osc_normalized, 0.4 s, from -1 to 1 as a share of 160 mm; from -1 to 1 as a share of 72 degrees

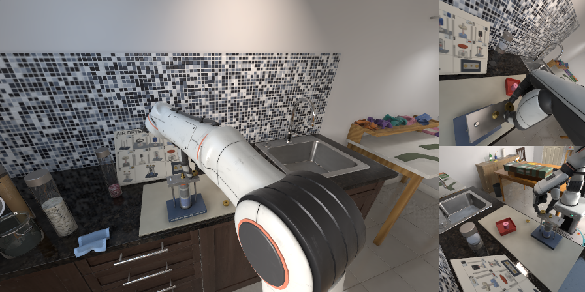R 641 100 194, 1 1 -100, 72 -69 0, 11, tips 20 44 176, 22 89 178, 10 64 89, -15 61 80, -31 60 72. Camera 30 137 618, 86 -20 -46, -23 -97 0

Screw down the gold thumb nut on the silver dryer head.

[0.002, 0.001, 0.000, 0.000, -0.002, -0.096, 1.00, 0.000, 0.000, 0.000, 0.000, 0.000, 0.000, 0.000, 0.000, 0.000, 0.000, 0.000, 0.000, 0.000, 0.000, 0.000]
